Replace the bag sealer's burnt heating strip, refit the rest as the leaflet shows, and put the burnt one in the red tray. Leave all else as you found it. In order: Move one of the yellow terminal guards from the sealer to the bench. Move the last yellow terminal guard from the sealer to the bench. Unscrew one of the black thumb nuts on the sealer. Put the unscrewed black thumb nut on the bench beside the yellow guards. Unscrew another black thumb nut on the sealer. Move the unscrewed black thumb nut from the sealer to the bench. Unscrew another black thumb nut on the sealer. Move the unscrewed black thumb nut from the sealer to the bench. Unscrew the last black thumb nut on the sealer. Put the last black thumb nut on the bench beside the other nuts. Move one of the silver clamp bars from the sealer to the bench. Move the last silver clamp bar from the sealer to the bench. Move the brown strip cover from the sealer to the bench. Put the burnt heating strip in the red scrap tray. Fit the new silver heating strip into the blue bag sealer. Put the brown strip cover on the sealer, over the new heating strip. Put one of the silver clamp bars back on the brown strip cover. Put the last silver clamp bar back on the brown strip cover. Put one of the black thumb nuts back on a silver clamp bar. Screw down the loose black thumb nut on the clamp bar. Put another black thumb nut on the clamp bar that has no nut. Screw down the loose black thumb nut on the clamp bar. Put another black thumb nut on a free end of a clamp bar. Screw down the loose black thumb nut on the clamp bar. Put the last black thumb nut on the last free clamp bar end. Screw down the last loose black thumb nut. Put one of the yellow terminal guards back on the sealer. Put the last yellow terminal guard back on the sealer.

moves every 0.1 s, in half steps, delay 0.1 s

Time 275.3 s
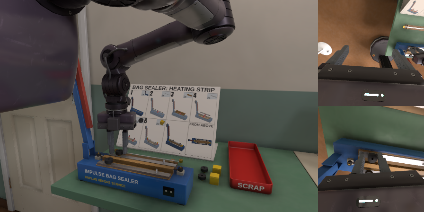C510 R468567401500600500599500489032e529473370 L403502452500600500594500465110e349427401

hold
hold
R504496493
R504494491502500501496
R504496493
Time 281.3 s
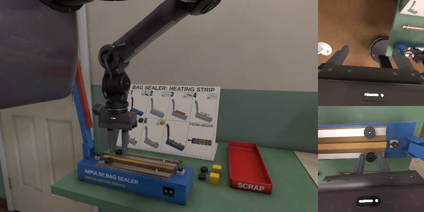C510 R468567401500600499408500540032e523456373 L403502452500600500594500465110e349427401

R501500498501602498500e513528497
R502500496501602498500e511528496
R500500496500600500500e512528495
R499498497500600500500e511526496
R501500498500600500500e508528497
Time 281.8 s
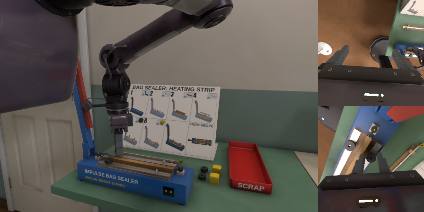C510 R468567401500600500472500596032e527464371 L403502452500600500594500465110e349427401

R501500498500600500500e506526496
R502500496500600500500e507528495
R501498498500600500500e504518497
R501500498500600500500e496502503
R501500498500600500500e500504500
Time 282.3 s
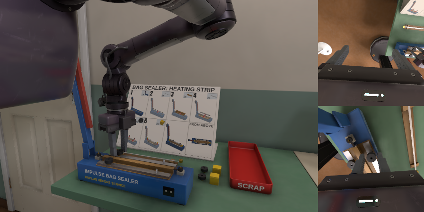C510 R468567401500600500571500571032e529470370 L403502452500600500594500465110e349427401

R501498498500600500500e501516498
R502500496500598500500e504524496
R501498498500584500500e502520496
R499498497500564500500e501514498
R500500496500536500500
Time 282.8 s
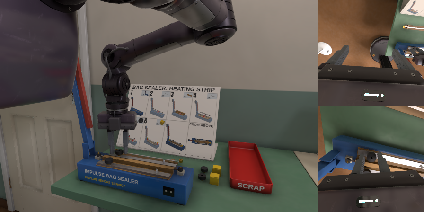C510 R468567401500600500600500496032e530474369 L403502452500600500594500465110e349427401

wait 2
R501498498
hold
R503498499
R504498500500500500496
R504498500
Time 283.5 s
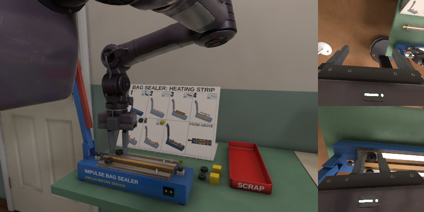C510 R468567401500600500598500481032e530475369 L403502452500600500594500465110e349427401

hold
hold
hold
R502498496502500501496
hold
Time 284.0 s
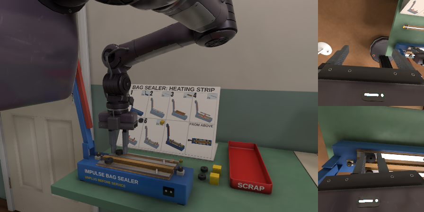C510 R469567401500600500598500481028e530475369 L403502452500600500594500465110e349427401

R502498496500500500496
hold
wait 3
R502498496500474500500
R502498496500446500500
R502498496501422498500
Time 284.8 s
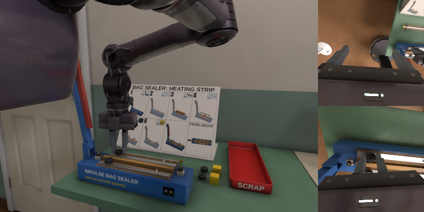C510 R469567401500600500599500483024e531474369 L403502452500600500594500465110e349427401

R502498496500406500500e492476507
R502498496500402500500e492472507
R502498496501400498500e490474506 Le506504505
R504496497501398498500e492474507
R504496497500400500500e490472506
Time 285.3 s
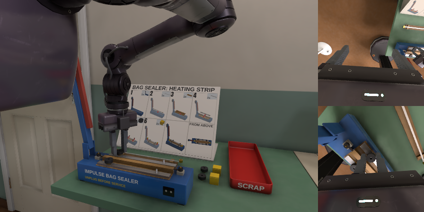C510 R468567401500600500573500569024e529468370 L403502452500600500594500465110e349427401

R504496497500400500500e488470507
R504496497501400498500
R504496497501400498500
R505496498500400500500
R504496500500398500500e484470505
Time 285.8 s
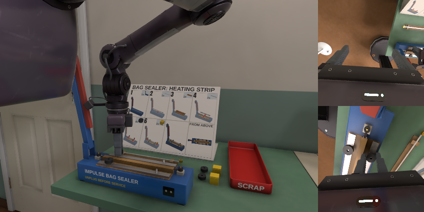C510 R468567401499600500494500600024e526461372 L403502452500600500594500465110e349426402

R504496500503398499500e479466505
R504496500503400499500e479468505
R504496500503400499500e479470505
R504496502502400501500e479470505
R502494501500400500500e478470505
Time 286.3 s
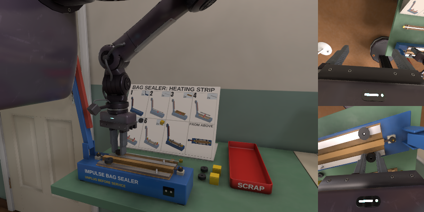C510 R468567401499600499409500542024e522453373 L403502452500600500594500465110e349427401

R502494501503400499500e476470504
R502494501503400499500e474468503
R502494501502400501500e477474502
R502494501502402501500e491490500
R500496500502416501500e493494501
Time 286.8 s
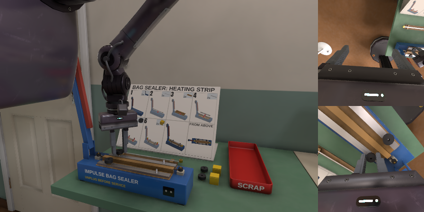C510 R468566401500600499414500449024e516445374 L403502452500600500594500465110e349427401

R500498500500436500500e495500502
R500498500500464500500e499504502
hold
hold
hold
